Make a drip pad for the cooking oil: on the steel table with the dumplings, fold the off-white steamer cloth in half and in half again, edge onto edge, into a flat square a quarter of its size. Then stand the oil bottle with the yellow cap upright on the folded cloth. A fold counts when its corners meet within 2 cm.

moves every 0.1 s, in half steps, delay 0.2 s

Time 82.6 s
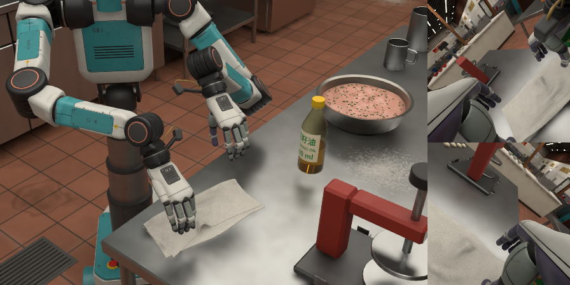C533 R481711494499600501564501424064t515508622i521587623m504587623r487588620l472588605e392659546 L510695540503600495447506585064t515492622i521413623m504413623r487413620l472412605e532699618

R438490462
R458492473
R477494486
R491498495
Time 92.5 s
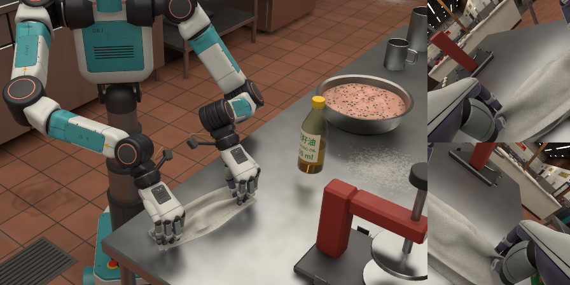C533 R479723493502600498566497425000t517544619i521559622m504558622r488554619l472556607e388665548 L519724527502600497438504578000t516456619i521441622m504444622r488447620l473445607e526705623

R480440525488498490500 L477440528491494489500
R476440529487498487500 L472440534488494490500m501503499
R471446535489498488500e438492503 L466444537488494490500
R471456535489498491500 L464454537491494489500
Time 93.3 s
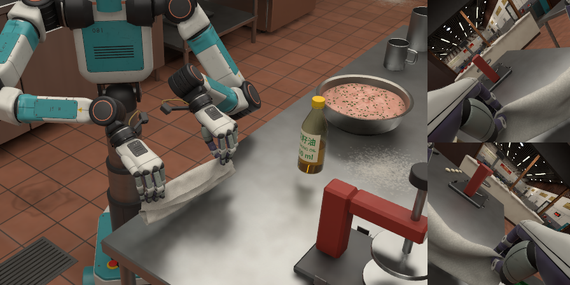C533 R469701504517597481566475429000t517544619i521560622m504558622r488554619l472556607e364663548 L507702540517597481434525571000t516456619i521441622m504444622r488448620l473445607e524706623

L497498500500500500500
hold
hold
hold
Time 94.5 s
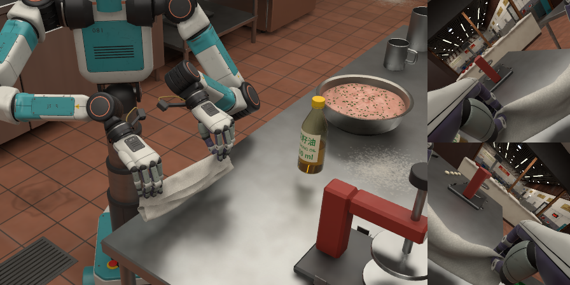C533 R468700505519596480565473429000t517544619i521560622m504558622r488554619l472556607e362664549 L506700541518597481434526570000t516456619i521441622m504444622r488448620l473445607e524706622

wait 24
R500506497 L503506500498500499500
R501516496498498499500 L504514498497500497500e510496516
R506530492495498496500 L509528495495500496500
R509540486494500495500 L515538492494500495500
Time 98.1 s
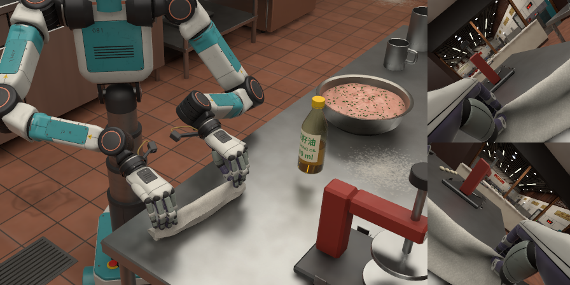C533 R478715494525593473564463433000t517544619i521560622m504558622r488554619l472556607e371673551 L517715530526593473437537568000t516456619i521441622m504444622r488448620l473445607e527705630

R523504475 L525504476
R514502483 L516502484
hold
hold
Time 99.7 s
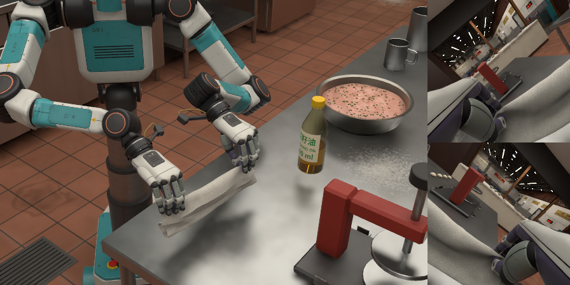C533 R482698490524594474564465432000t517544619i521560622m504558622r488554619l472556607e377662547 L521698526524594474436535568000t516456619i521441622m504444622r488448620l473445607e531700620

hold
hold
hold
R500498500
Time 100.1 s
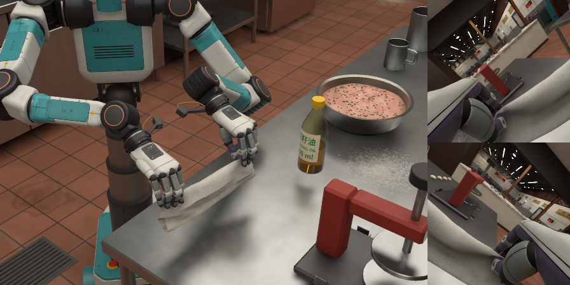C533 R481695490524594475564466431000t517544619i521560622m504558622r488554619l472556607e376660546 L521695527524594475436534568000t516456619i521441622m504444622r488448620l473445607e531699618

hold
hold
hold
hold
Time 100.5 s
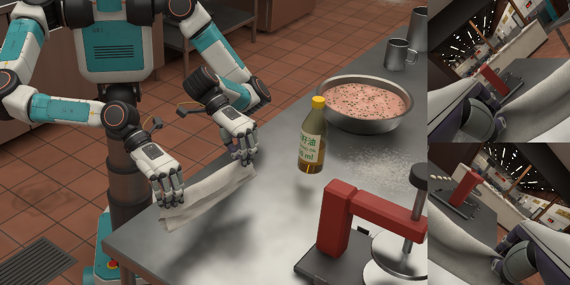C533 R481695490524594476564466431000t517544619i521560622m504558622r488554619l472556607e376660546 L521695527524594475436534568000t516456619i521441622m504444622r488448620l473445607e531699618

hold
hold
hold
hold
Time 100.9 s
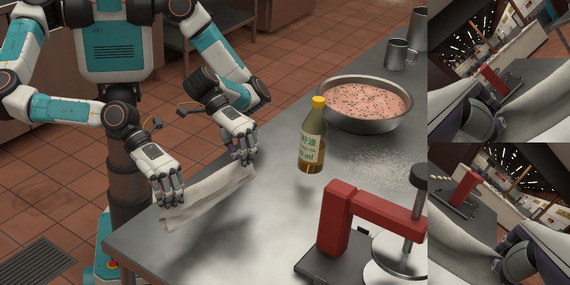C533 R481695490524594475564466431000t517544619i521560622m504558622r488554619l472556607e376660546 L520695527524594475436534568000t516456619i521441622m504444622r488448620l473445607e531699618

hold
hold
R500412500e496446486 L500412500
R500354500e495414481 L500354500
R499474502e500484497 L499476502
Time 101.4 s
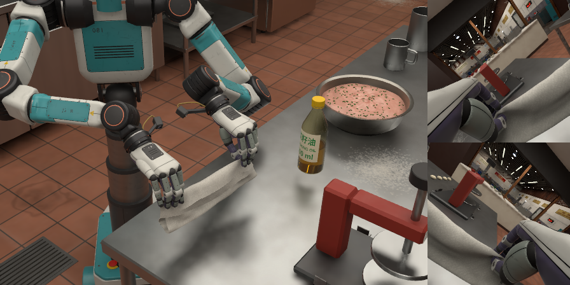C533 R481694490523594476564467431000t517544619i521560622m504558622r488554619l472556607e376660546 L520693527524594476436534569000t516456619i521441622m504444622r488448620l473445607e531699618

R499616502e501562514 L499612502
R503530500e500516503 L503528500
R500390503e497440487 L500392503
R496470505e500484497 L496472505
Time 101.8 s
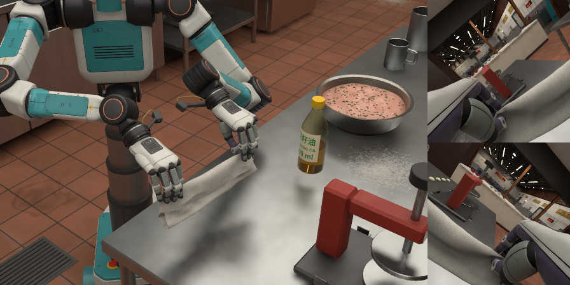C533 R481693490523594476565467431000t517544619i521560622m504558622r488554619l472556607e376657545 L521692527523594476436533569000t516456619i521441622m504444622r488448620l473445607e531698615

R501614498e507562514 L500612500
R518542484e519520503 L516540484
R520406483e522444487 L520406483
R481466520e478484498 L483468520
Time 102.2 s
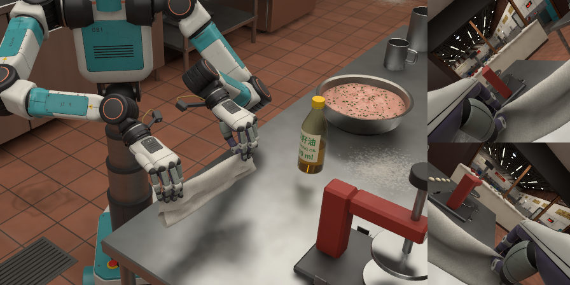C533 R482693489523594476565467431000t517544619i521560622m504558622r488554619l472556607e376656545 L521693526523594476436533569000t516456619i521441622m504444622r488448620l473445607e531698615

R452598551e442564519 L452596551
R497592503e501552511 L496590502
R558520439e579496496 L557520438
R532500472e535490495 L532500472
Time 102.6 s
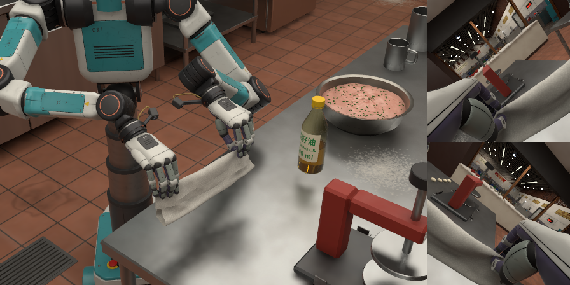C533 R478693493523594476564466431000t517544619i521560622m504558622r488554619l472556607e372657545 L517693530524594475436534569000t516456619i521441622m504444622r488448620l473445607e531699616

R452512554e434518507 L454510552
R434510560 L439506561
R493502502 L495502503
R536506473 L536508470
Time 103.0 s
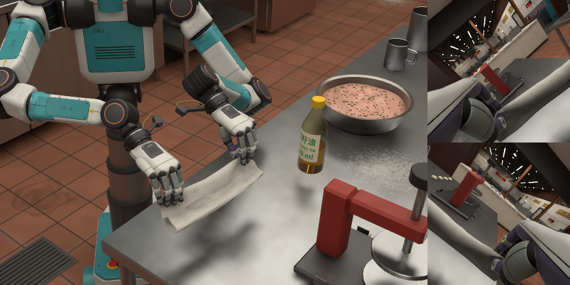C533 R478695493524594475564466432000t517544619i521560622m504558622r488554619l472556607e374658545 L517694530524594475436535569000t516456619i521441622m504444622r488448620l473445607e531700617

R523504482
R496496499
hold
hold
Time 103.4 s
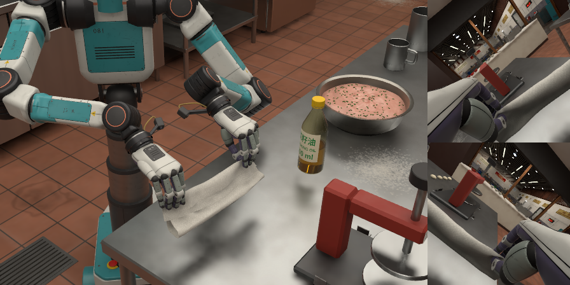C533 R482695490523594476564466431000t517544619i521560622m504558622r488554619l472556607e376659545 L521695527524594475436534569000t516456619i521441622m504444622r488448620l473445607e531700618

hold
hold
hold
L501500498
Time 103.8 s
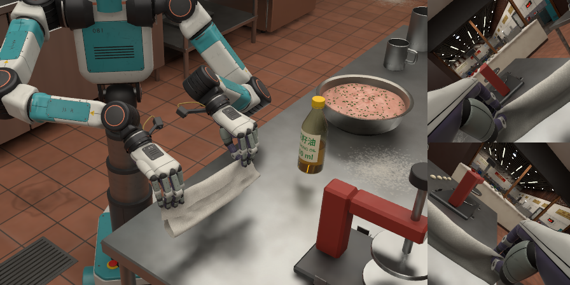C533 R481695490524594475564466431000t517544619i521560622m504558622r488554619l472556607e376659545 L520695527524594475436534569000t516456619i521441622m504444622r488448620l473445607e531700617

hold
R499498502
hold
hold
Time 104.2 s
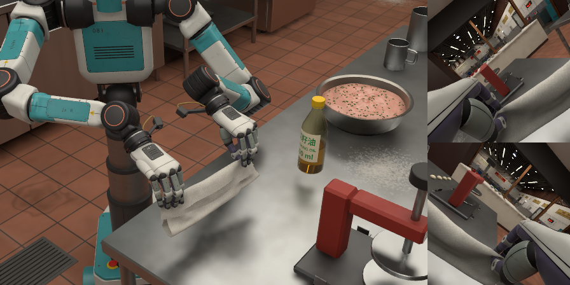C533 R481695490524594475564466431000t517544619i521560622m504558622r488554619l472556607e376659545 L520695527524594475436534568000t516456619i521441622m504444622r488448620l473445607e531700617

hold
hold
hold
hold
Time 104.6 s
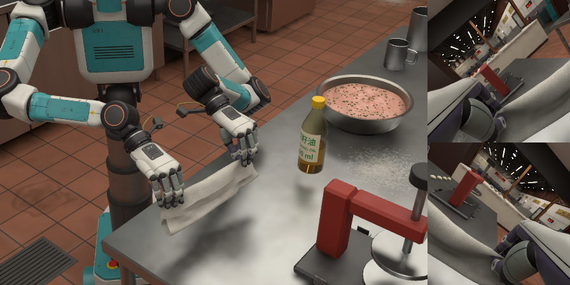C533 R481695490524594475564466431000t517544619i521560622m504558622r488554619l472556607e376659545 L521695527524594475436534568000t516456619i521441622m504444622r488448620l473445607e531700617

hold
hold
hold
hold
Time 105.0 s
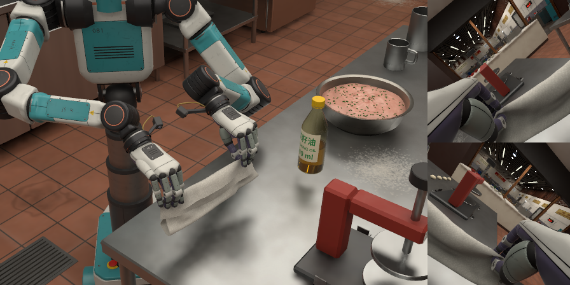C533 R481695490524594475564466431000t517544619i521560622m504558622r488554619l472556607e376659545 L521695527524594475436534568000t516456619i521441622m504444622r488448620l473445607e531700617

hold
hold
hold
hold
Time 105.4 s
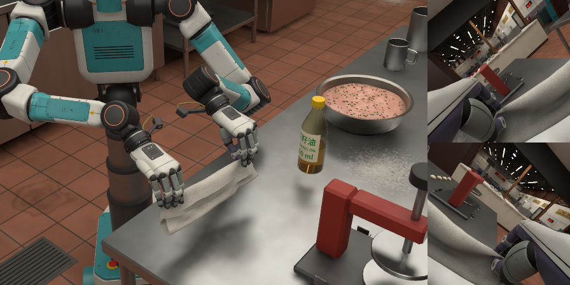C533 R481695490524594475564466431000t517544619i521560622m504558622r488554619l472556607e376659545 L521695527524594475436534568000t516456619i521441622m504444622r488448620l473445607e531700617

hold
hold
hold
hold
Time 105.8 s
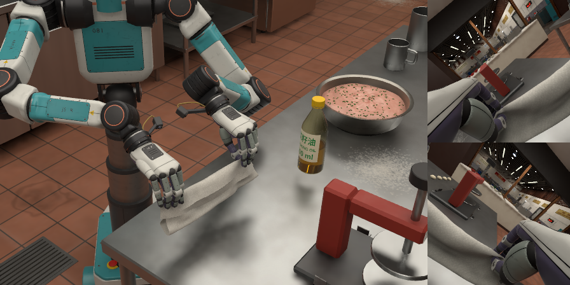C533 R481695490524594475564466431000t517544619i521560622m504558622r488554619l472556607e376659545 L521695527524594475436534568000t516456619i521441622m504444622r488448620l473445607e531700617

hold
R499510502 L499510502
R499524504498500499500 L497524503
R499542504 L497542503498500499500e498506524
R502554501498500499500 L498554499e498508530
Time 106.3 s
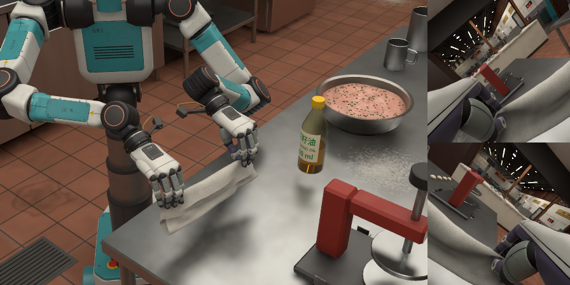C533 R481696490524594475564466431000t517544619i521560622m504558622r488554619l472556607e376659545 L520696527524594475436535568000t516456619i521441622m504444622r488448620l473445607e531700618

R508558494 L506558492e496508523
R514556486 L513556485e496506515
R519548480502500504500 L521550478503500503500
R522542480505500507500 L521542478506500508500
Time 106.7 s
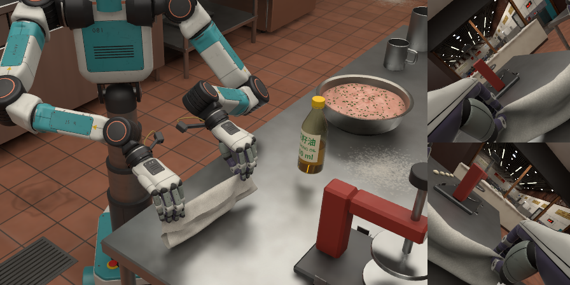C533 R482707490524594475564465432000t517544619i521560622m504558622r488554619l472556607e377666548 L521707526524594474436535568000t516456619i521441622m504444622r488448620l473445607e530702623

R514538486514500512500 L514536486513500513500
R504536495519500518500 L504532495519500518500
R496528502522500521500 L497530503523500522500
R495524506523500522500 L495526506523500522500
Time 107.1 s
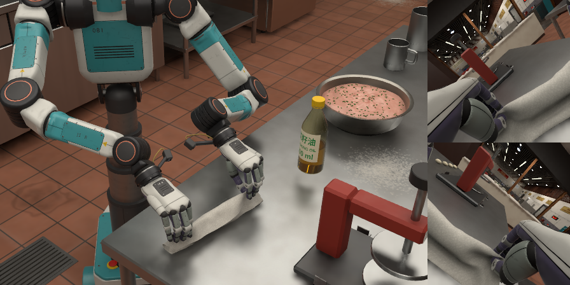C533 R486718486519596480566473430000t517544619i521560622m504558622r488554619l472556607e387666548 L525717522519596480434527570000t516456619i521441622m504444622r488448620l473445607e529702623

R495518506519500518500 L495520506519500518500
R495516506513500513500 L495516506514500512500
R496510505506500508500 L496510505506500505500
R497506503 L497508503
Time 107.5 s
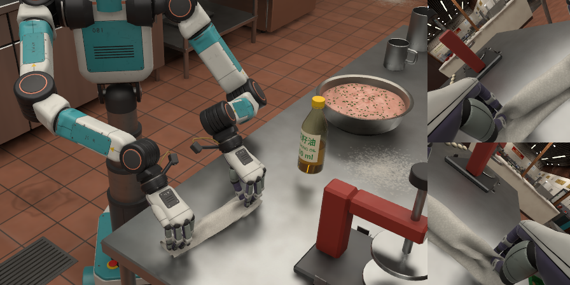C533 R485723487504600496569494427000t517544619i521559622m504558622r488554619l472556607e396662548 L523724523503600496431505573000t516456619i521441622m504444622r488448620l473445607e528702619

L499508502502500501500
L499508502
hold
hold
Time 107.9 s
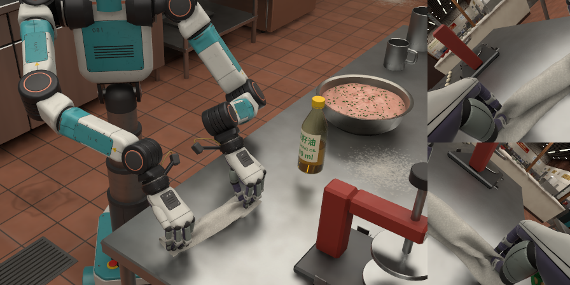C533 R484724488501600499569498427000t517544619i521560622m504558622r488554619l472556607e398662548 L523724524501600499431502573000t516456619i521441622m504444622r488448620l473445607e528702618

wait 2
R497500500e493494499 L497500503498500499500
R496490502498500496500e482490493 L496490505497500497500
R495470506494500492500 L494472508495500493500
R492452509489502491500 L492454509491500489500
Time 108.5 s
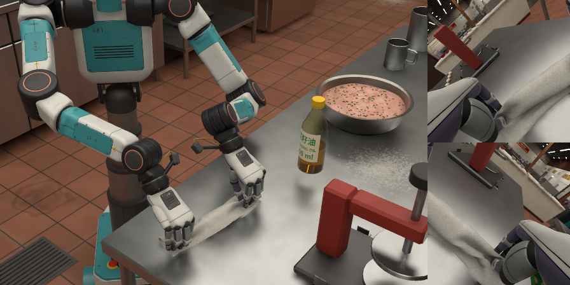C533 R484724488501600499569498427000t517544619i521559622m504558622r488554619l472556607e397661548 L522724524501600498431502573000t516456619i521441622m504444622r488448620l473445607e528702619

R486444514489502488500 L488442514486500488500e512490505
R482442519487500487500 L483442520486500488500e512492505
R475446526486500486500 L474446528487500487500e506498508
R469454534487500487500 L467454533487500487500e501502511
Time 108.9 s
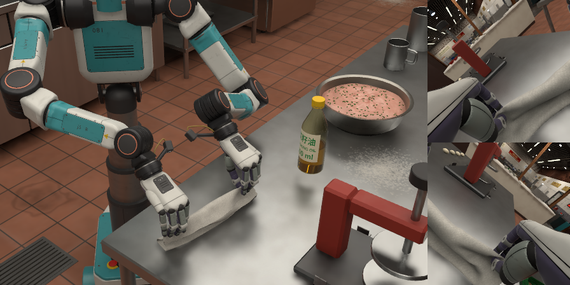C533 R482714490509599491568487427000t516544619i521559622m504558622r488554619l472556607e388659546 L521714526509599490432513572000t516456619i521441622m504444622r488448620l473445607e529701620

R468464536489500488500 L466464534487500487500e500502513
R470474533489500491500 L469474534491500489500
R477482525492500494500 L478482526494500495500
R486490517 L484490516495500496500
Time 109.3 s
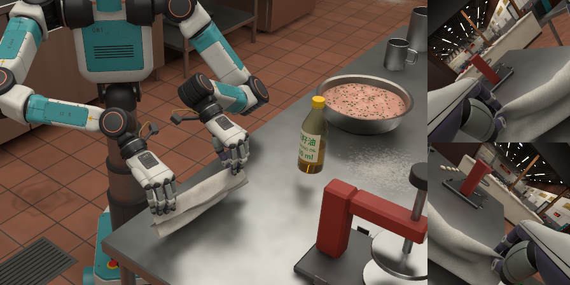C533 R476704497518596480565473429000t516544619i521559622m504558622r488554619l472556607e373659546 L514704533519596481434527570000t516456619i521441622m504444622r488448620l473445607e530701622

R494496508498500499500 L494494508
L499498502
hold
hold
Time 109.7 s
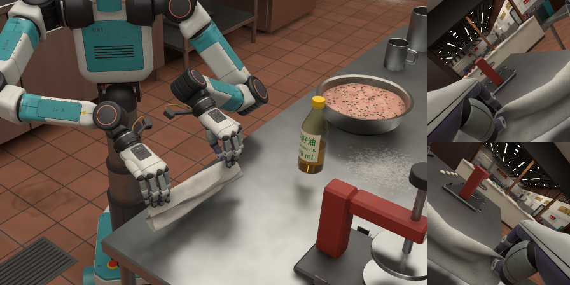C533 R473702500521595477565469430000t516544619i521560622m504558622r488554619l472556607e366660547 L512702536521595478435531569000t516456619i521441622m504444622r488448620l473445607e530702623

hold
hold
hold
hold
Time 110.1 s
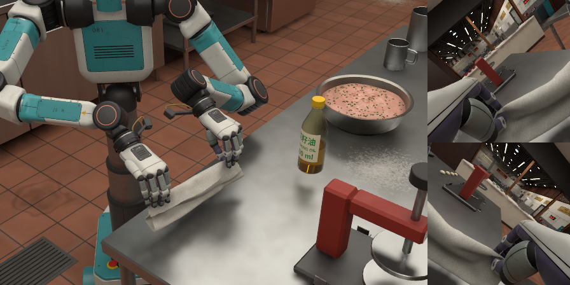C533 R473702500521595478565469430000t516544619i521560622m504558622r488554619l472556607e366660547 L512702536521595478435531569000t516456619i521441622m504444622r488448620l473445607e530702623

hold
hold
hold
R501508498 L501510498
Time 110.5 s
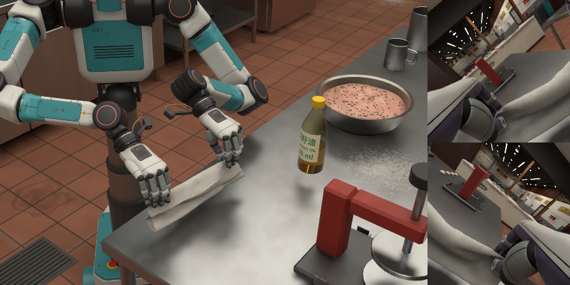C533 R473702500521595478565469430000t516544619i521560622m504558622r488554619l472556607e366660547 L512702536521595478435531569000t516456619i521441622m504444622r488448620l473445607e530702623

R504522495500498500500 L505522497
R509540492 L509538492
R512552489503500500500 L510550488502500501500
R509556492509500508500 L508556491508500509500
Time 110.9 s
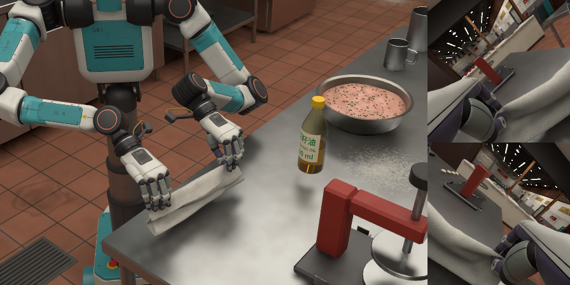C533 R474706499521595478565470431000t516544619i521560622m504558622r488554619l472556607e367662547 L512706535521595478435531569000t516456619i521441622m504444622r488448620l473445607e529702624

R504556495516500516500 L505554494516500516500
R501548498520500519500 L503548500522500521500e499500494
R499540502523500522500e543476489 L499540502523500522500
R497528503519500518500e536478491 L497530503519500518500
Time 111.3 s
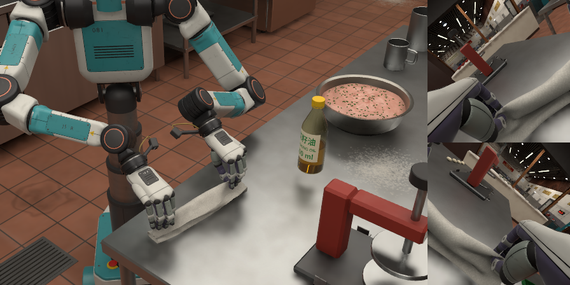C533 R475718497513598487567481429000t516544619i521559622m504558622r488554619l472556607e373664547 L514718533513598487433519571000t516456619i521441622m504444622r488448620l473445607e528704627

R497520503513500513500 L496522505513500513500
R497514503508500506500 L497514503508500506500
R499508502503500503500 L499510502
R499508502
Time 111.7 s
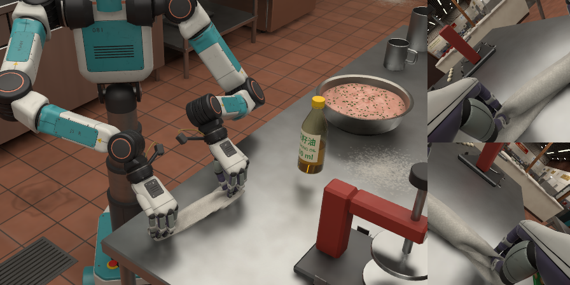C533 R474724498501600499569498427000t517544619i521560622m504558622r488554619l472556607e381661546 L513724534501600499431501573000t516456619i521441622m504444622r488448620l473445607e527704625

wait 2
R500508500t500508496i500491497m500498499r500501500l500501500 L502510501t500492497i500508498m500502499r500499500l500499500
R501508498t500501499i500495499m500499500r500504500l500503500 L504510498t500499500i500504499m500499500r500495500l500496501
R503508497t499490502i500503500m500506501r500509500l500509501 L505508497t499510503i500496501m500492501r500492500l499490501
R504508495t498490503m500505502l500507500 L505508497t499509503i500498501m500494502l501497500
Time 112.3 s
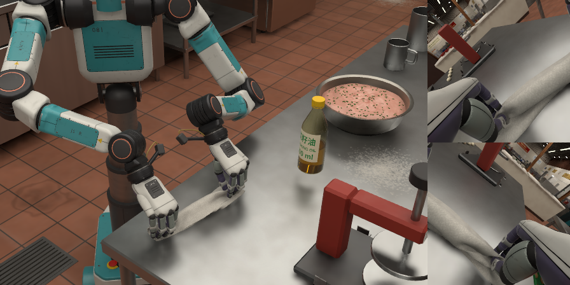C533 R475724498501600499569499427000t517544619i521559622m504557622r488554619l472556607e382661546 L513724534501600499431501573000t516456619i521441622m504445622r488448620l473445607e527704624

R504508495t498486503i500507501m500509502r500508500l500508500 L505508497t499512502i500493501m500490502r500493500l501495500
R504508495i500504501m500504501r500502500l501502500 L505508497t499505502i501495501m499493503r500496500l500498500
R504508495t499485502i500504500m500507500r500503500l501504500 L507508495t499508501i501491501m499489502r500493500l500494500
R504508495t499487503i500499500m500503500r500501500l500501500 L507508495t499505501i501494501m499491503r500498500l500497500
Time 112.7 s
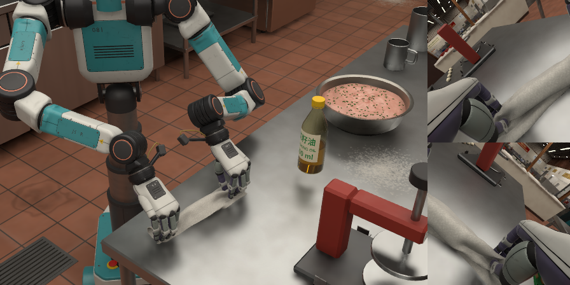C533 R475724497501600500569499427009t516539620i521562623m504562623r488563619l472564608e383661546 L514725533501600499431501573007t516464621i521441622m504442621r488440619l473439608e527704624

R501508496t499485503i500503500m500504500r500504500l500504500 L507508495t499509501i500490501m500487503r500496500l500495500
R501510496t499487503i500502500m500501500 L505510497t500506501i500493501m500490503r499500500l500499500
R502510494t499484502i500506500m500503500r500505500l500505500 L505510497t500509500i500490500m500487502r500497500l500496500
R504510495t499488502i500502500m500500499r500501500l500501500 L507510495t500505500i500494500m500490502r500499500l500499500
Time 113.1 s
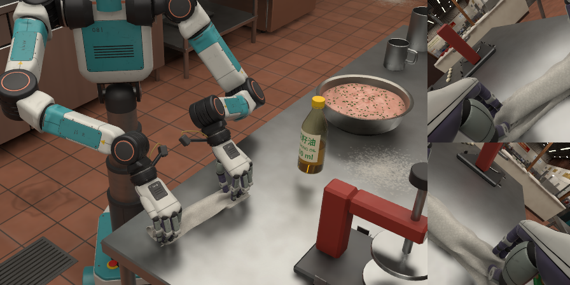C533 R477724496501600500569499427021t515530621i521565623m504567623r488566619l472567608e385660546 L515724532501600499431501573018t515469622i521436623m504437622r488435619l473434608e528704623

R503512497t500486501i500504500m500503500r500504500l500504500 L507510495t500508500i500492499m500487502r500496500l500496500
R503512497t500490501i500502500m500501500r500502500l500502500 L507510495t500505500i500494498m500490501r500498500
R501512496t500487500i500505500m500505500r500505500l500505499 L507510495502500501500t500507500i500492498m500487501r500495500l500495500
R502512494500500500500t500486500i500507500m500507500r500507500l500507499 L507510495t500510499i500490498m499485500r500493500l500493499
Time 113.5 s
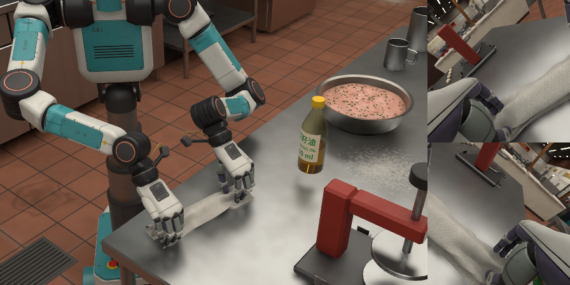C533 R478724495501600500569500427033t515522622i521569623m504569622r488569619l472571608e386660546 L516724531501600499431501573031t515476622i521429623m504430623r487432619l473431608e528703623

R504510493505500504500t500483499i500510500m500510500r500510500l500510498 L507508495506500505500t501514500i500488499m499481501r500490500l500490499
R506508492509500508500t500485499m500508500l500507499 L509506492511500509500t501516499i500488499m499480500r500490500l500491498
R512506486506500508500l500504499 L513504487511500509500i500492500m500483500
R515502482502500504500t499498500 L518506484t500499500i500506502m500498501r501500500l499500500
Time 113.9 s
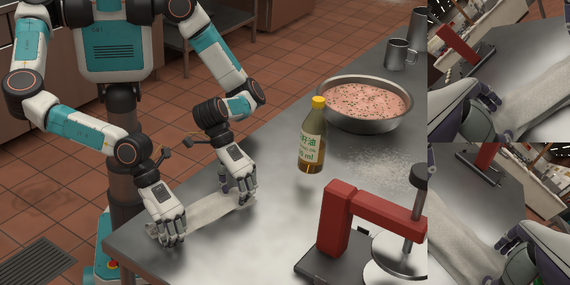C533 R478724494499600502569502427052t516510622i521577623m504577623r488578619l472579607e389660546 L517724530499600501431499573050t515485621i521418621m504421622r487424620l473423607e528703622

R519504480502500501500t499508501m500505501 L521508481503500503500t500487500i500514502m500508501r500506500l500505501
R521504478t500511501 L521508478t500480499i500518501m500511500l500506501
R519504480t500510500m500505501 L521508481t501481498i500513500m500507500
R518504481t500506500 L518508484i500508500r500502500
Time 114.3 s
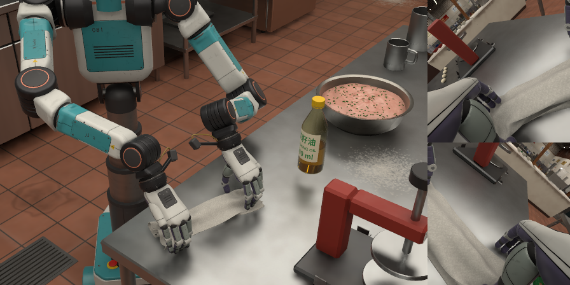C533 R481724491496600506569507428062t515503621i521581623m504579622r488582619l472583606e398659547 L520724527496600505432494573057t515489621i521418622m504417622r488421620l472419607e528702618

R512504486t500504500m500506502 L513506487t500498500i500502500m500500501r500503500l500503500
R508500491 L509504492t499503501m500499501r500505500l500504501
R504488495m500506501 L504490495t499503501i500501500m500501501r500507500l500507501
R500472500498500499500 L501472498500500500500t499502501r500507500l500506500
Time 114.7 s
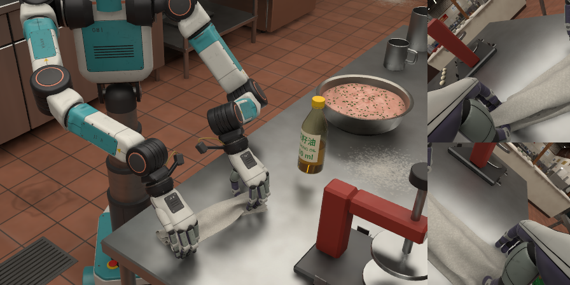C533 R485724487496600506569507428053t515513622i521581623m504580622r488582619l472583606e405659549 L523724523495600505432493573027t516472620i521432622m504427621r488425620l472424607e529701615

R496452502495500496500t500499500m500499500 L497452503495500496500t500502501i500501500m500502501l500505500
R492444506494500495500m500497499e459470481 L494444508494500495500t500502501r500503500l500503500
R492456509495500496500m500496499 L492456509495500496500t500502501r500502500
R494474508497500497500 L494472508497500497500t500505501i500492501m500495501r500492500l500490499
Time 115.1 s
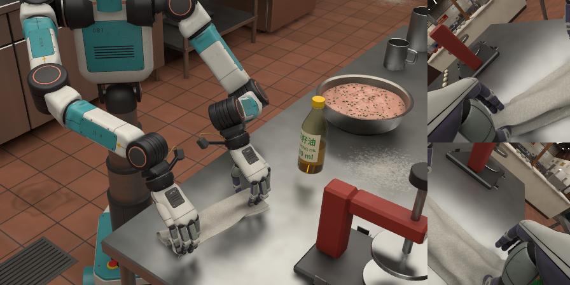C533 R485718486497600504569505428054t515514622i521581623m504585624r488582619l472583606e403656548 L524718523496600504432495573030t515476621i521433622m504428622r488433620l472432608e529699614

R496488505 Lt500507500i500488500m500492500l500487499
L499496502498500499500t500509500i500487500m500490500r500486500l500487498
Lr500490500
Lm500497500r500493500l500496499
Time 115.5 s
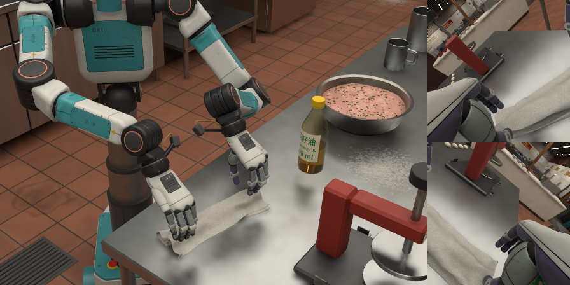C533 R484711488499600501569502427053t515514622i521581623m504582623r488582619l472583606e397653545 L523712524498600501432498573040t515480622i521426623m504425623r487428620l472425607e530698613

hold
hold
Lr500499500
hold
R500500500
